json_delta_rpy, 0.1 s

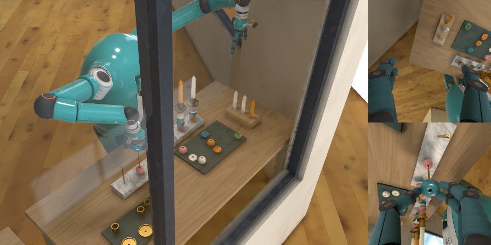R 260 -317 204, -8 25 -97, -99 -15 4, 31, tips 0 -25 145, 12 26 147, -12 21 146. L 445 367 394, 0 0 -100, 0 -100 0, 126, tips 0 75 145, 12 -74 147, -12 -74 147. Base. Camera 963 -1331 1432, -32 67 -67, 90 44 1

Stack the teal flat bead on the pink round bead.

{"right": {"position": {"x": -0.1, "y": 0.1, "z": -2.4}, "grip": 0.13}}
